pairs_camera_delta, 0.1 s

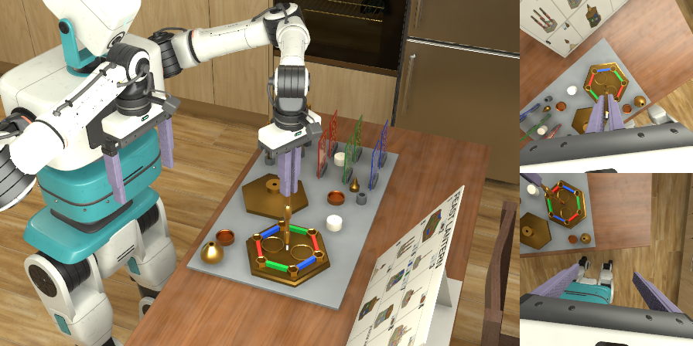R -229 11 1352, 1 79 61, -57 50 -65, 128. L 61 31 1449, 1 80 61, -78 38 -49, 9. Base. Camera 1997, -1 -79 -61

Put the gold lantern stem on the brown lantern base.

R: position x=+0 y=+0 z=+0 | L: position x=+1 y=+1 z=+2 grip=-9 | base forward=+0 left=+0 turn_left=+0.0
